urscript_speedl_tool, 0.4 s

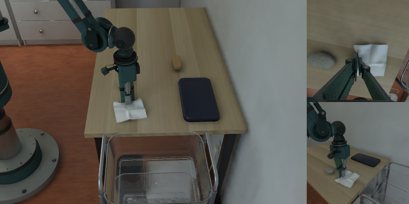R -103 917 994, 0 100 0, 23 0 -97, 2. Camera 940, 0 68 73, 100 -1 0

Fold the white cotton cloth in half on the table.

speedl(in_tool([0.000, 0.039, -0.077, 0.00, 0.00, 0.00]), a=5)
rq_move(254)
